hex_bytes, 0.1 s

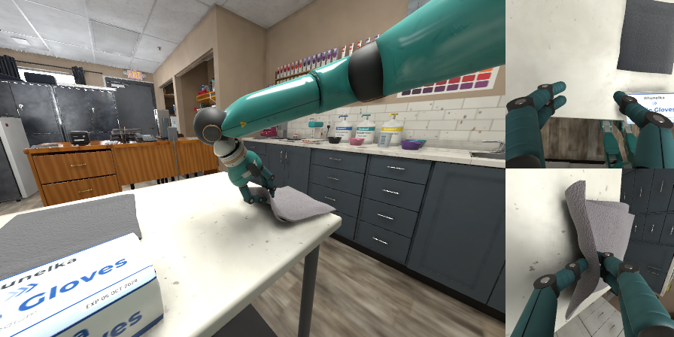R 34 186 431, 48 78 40, 60 -62 51, 3, tips 0 -11 146, 12 8 149, -12 10 148. L -474 -34 17, -19 96 22, 76 0 65, 70, tips 0 44 146, 12 -42 147, -12 -43 147. Head -40 14. Camera 1083, 0 25 97, 100 0 0

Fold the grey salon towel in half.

80B76E79782D80A7FFFFF800800800800800800800800800800801800800800800729800800800800800800800800800800800
